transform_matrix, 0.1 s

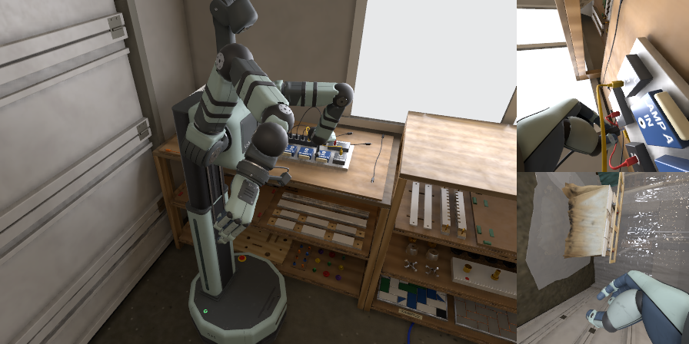R 354 -530 522, -55 -32 -77, 51 -86 0, 11, tips 13 22 104, 13 56 105, 6 37 62, -8 34 55. L 248 541 121, -42 58 -69, -76 -65 -8, 2, tips 14 -28 104, 13 -48 106, 5 -38 53, -9 -36 47. Base. Camera 641 -902 996, -39 71 -58, 89 46 -3
right matrix: 0.664 0.506 -0.550 0.354 0.389 -0.862 -0.323 -0.530 -0.638 0.000 -0.770 0.522; gripper: 0.011; thumb: 0.013 0.022 0.104; index: 0.013 0.056 0.105; middle: 0.006 0.037 0.062; ring: -0.008 0.034 0.055
left matrix: 0.498 -0.758 -0.422 0.248 -0.492 -0.647 0.583 0.541 -0.715 -0.082 -0.695 0.121; gripper: 0.002; thumb: 0.014 -0.028 0.104; index: 0.013 -0.048 0.106; middle: 0.005 -0.038 0.053; ring: -0.009 -0.036 0.047
base: 0.000 0.000 0.000

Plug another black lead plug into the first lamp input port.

right matrix: 0.664 0.506 -0.550 0.354 0.390 -0.863 -0.323 -0.530 -0.638 0.000 -0.770 0.522
left matrix: 0.499 -0.758 -0.419 0.248 -0.484 -0.646 0.591 0.539 -0.719 -0.092 -0.689 0.105; gripper: 0.000; thumb: 0.014 -0.038 0.102; index: 0.014 -0.038 0.103
